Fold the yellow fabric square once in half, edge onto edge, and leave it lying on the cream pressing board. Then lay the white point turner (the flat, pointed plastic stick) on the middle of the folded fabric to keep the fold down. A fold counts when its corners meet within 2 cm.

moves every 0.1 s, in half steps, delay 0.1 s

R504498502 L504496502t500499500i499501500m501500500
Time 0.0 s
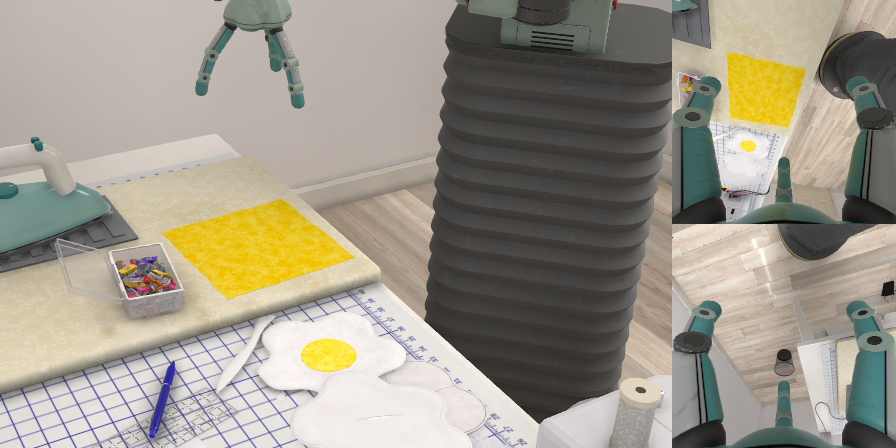C529 R495629717500600500475500403142t500418647i571541647m429541647e527582778 L475636602500600500524500597142t500582647i571459647m429459647e493603664

L513508495500506500500t500491500i492505500m508505500
L529526482500518500500t500488500i490506500m510506500e499506497
L551548467500530500500t500489500i490505500m510506500e497518492
L563560457500538500500t500492500i490505500m509505500e494524482
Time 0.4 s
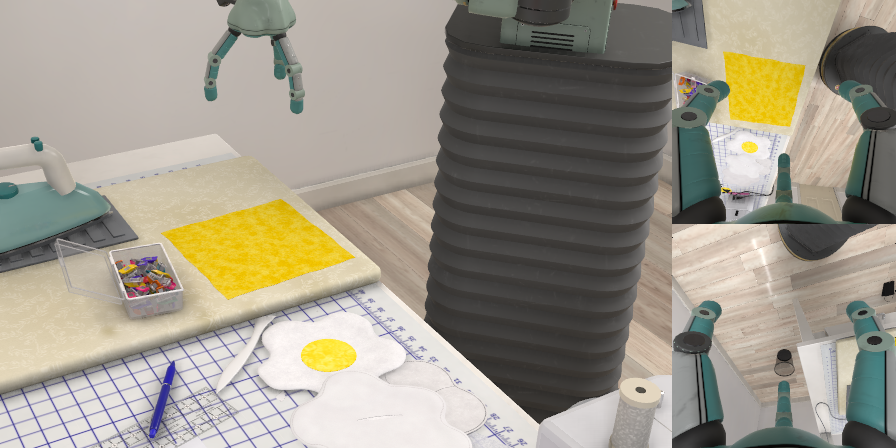C529 R495629717500600500475500403142t500418647i571541647m429541647e527582778 L478639600500600500530500595128t500572647i562464647m438464647e493603664

L572568452500542500500t500494500i490505500m510505500e492538473
Re499500497 L574572448500544500500t500495500i491506500m510505500e492540468
Re501500498 L575576449500546500500t500495500i491506500m509506500e493542465
L574572448498546499500t500493500i490506500m509506500
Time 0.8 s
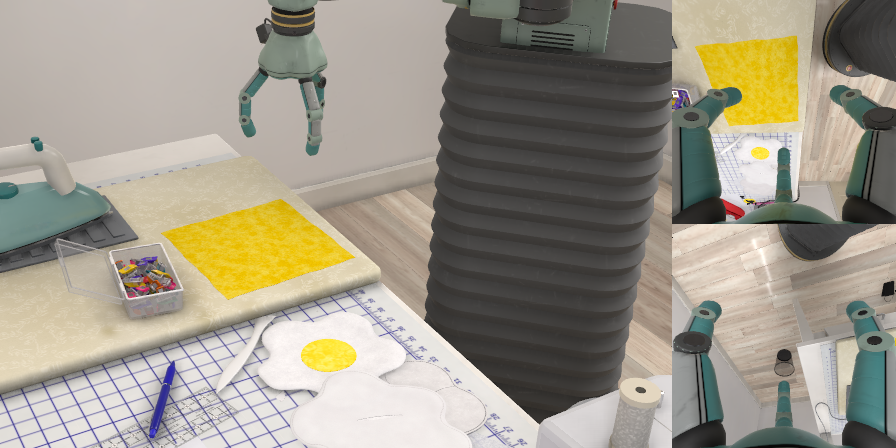C529 R495629717500600500475500403142t500418647i571541647m429541647e527582778 L490651591500600501553499585105t500564647i551471647m449470647e492608660

L575572451498544499500t500492500i490506500m510506500
L575572451498544499500t500491500i490506500m510506500
L568566457500540500500t500492500i490506500m510506500
L557554463500536500500t500492500i489506500m511506500
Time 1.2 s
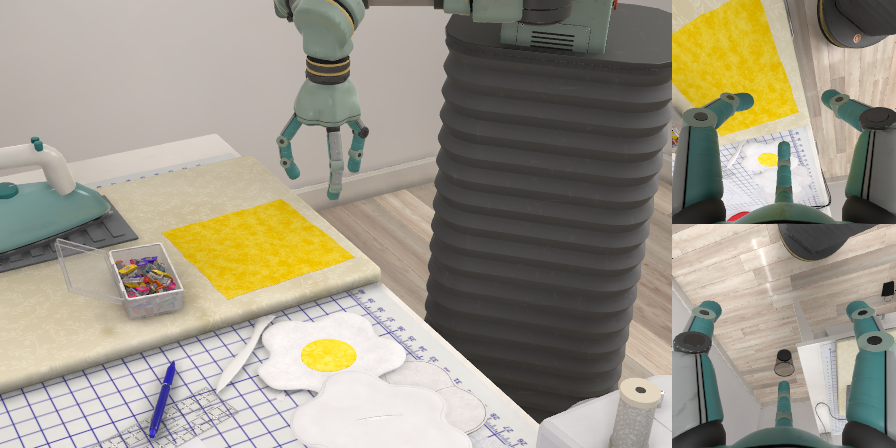C529 R495629717500600500475500403142t500418647i571541647m429541647e528581778 L502665582500600500574500567080t500554647i539478647m461477647e491614651

L539534475500524500500t500492500i489506500m511506500
L522516488t500489500i495503500m505503500
Lt500488500i495503500m505503500
Lt500487500
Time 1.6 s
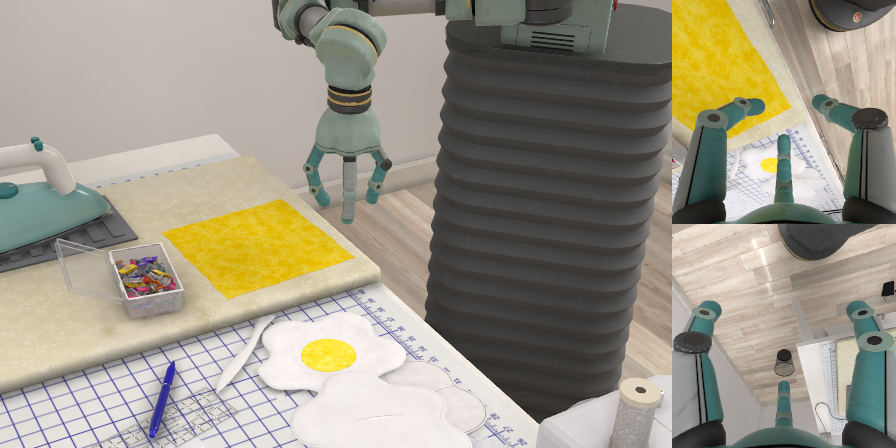C529 R495629717500600500475500403142t500418647i571541647m429541647e528581778 L508671578500600500583500556057t500542647i529483647m471483647e491618645

Lt500496499i493504498m507504498
Lt500487496i483510493m518510493
Lt500495499i496502499m504502499
L504496502t500489498i492505497m508505497
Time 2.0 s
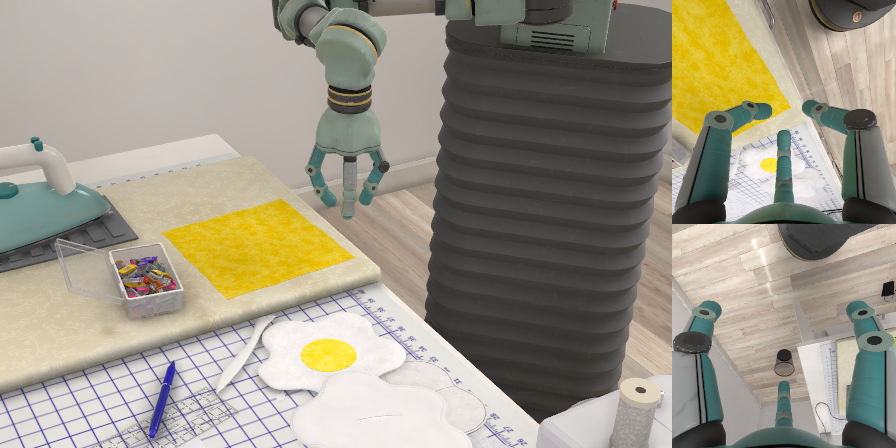C529 R495629717500600500475500403142t500418647i571541647m429541647e528582778 L508671578500600500583500556030t500529645i518490643m482490643e491619645

L506494502t500503502i510494503m490494503
Li509495503
Lm491495503
hold
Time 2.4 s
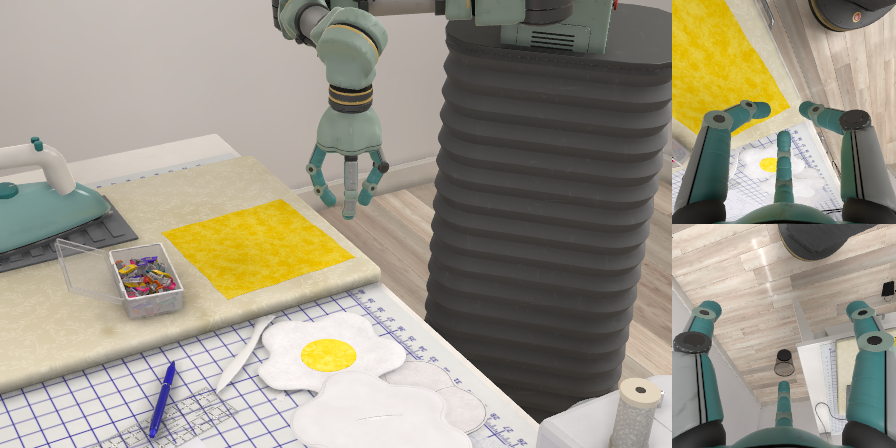C529 R495629717500600500475500403142t500418647i571541647m429541647e528582778 L509671578500600500583500556041t500529646i524486646m476486646e491618645

hold
L502520501
L500544500
L500564500
L498564499499500502500
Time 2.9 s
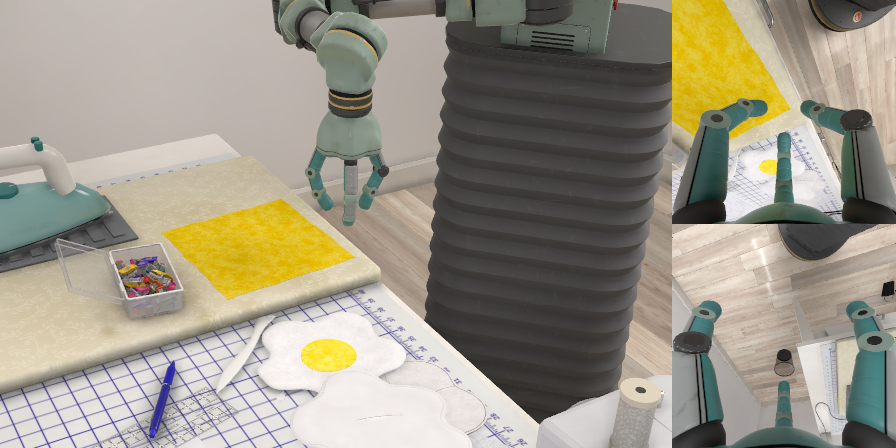C529 R495629717500600500475500403142t500418647i571541647m429541647e528581778 L508674578500600500583500556045t500530647i526485647m474485647e491621645

L502552501
L502536501
L504526502
L502522501
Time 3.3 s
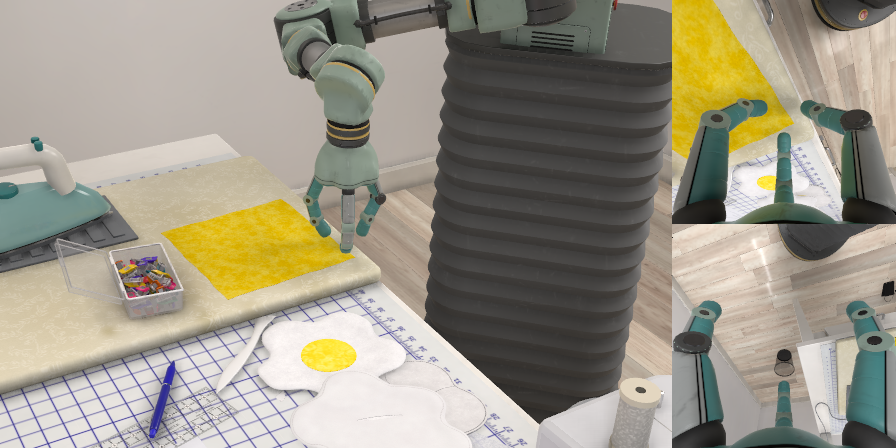C529 R495629717500600500475500403142t500418647i571541647m429541647e528582778 L508684578500600500583500556045t500530647i526485647m474485647e493632645

L502514501
L502506501
hold
Li500499500m500499500
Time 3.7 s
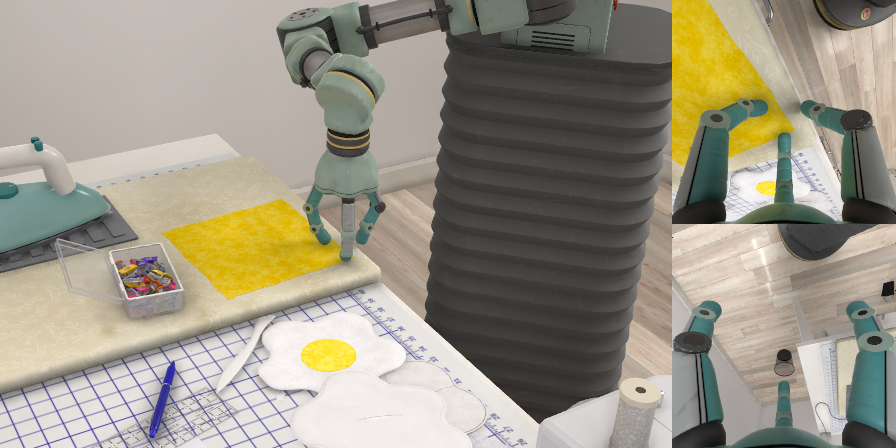C529 R495629717500600500475500403142t500418647i571541647m429541647e528581778 L508687577499600500583501556044t500530647i526486646m473485646e494635645

hold
Lt500496500i497501500m504501500
L501500503t500495500
L499498502t500495500
L497498503t500495500i496501500m504502500
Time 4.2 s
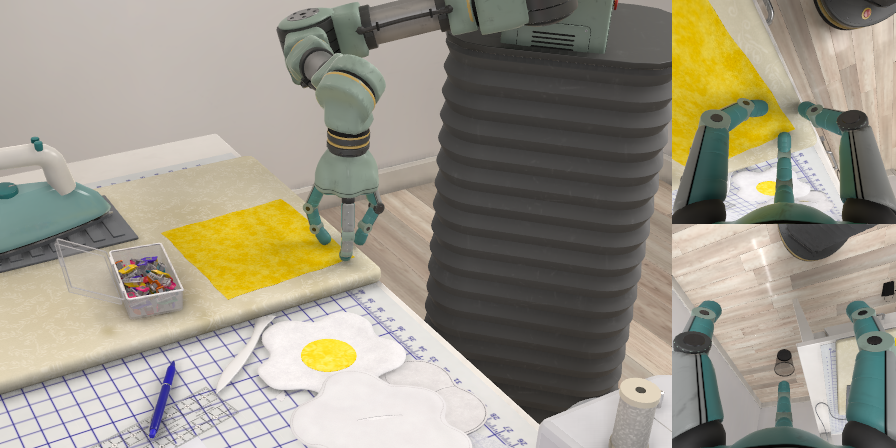C529 R495629717500600500475500403142t500418647i571541647m429541647e528582778 L508687577499600500583501556041t500527647i526486646m475486646e494635645

Lt500495500i496502500m504502500
L497498503t500495500i496502500m504502500
L497500503t500500499i496502500m504502500
L493500501t500500499i496502500m504502500e501502509
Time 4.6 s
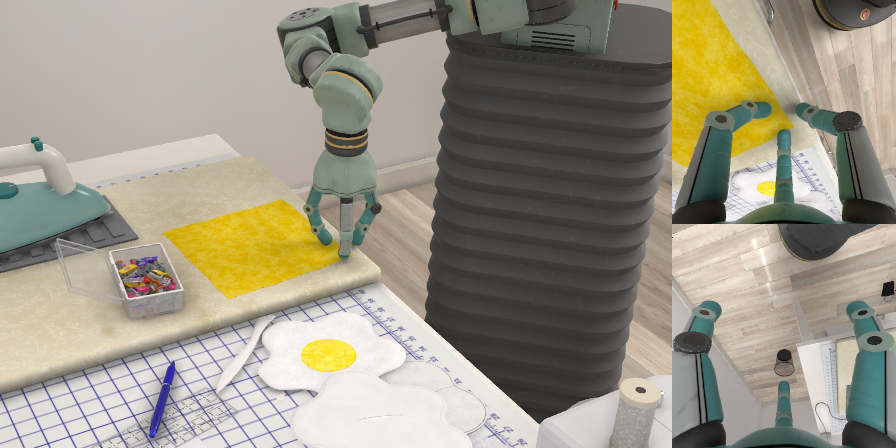C529 R495629717500600500475500403142t500418647i571541647m429541647e528582778 L507687578500600500583500556032t500523647i522488646m479488646e494635646

L492500503i496502500m504502500e501500509
Li496501500m504502500
L497500503t500499500i496501500m504502500
L497500503i496501500m504502500
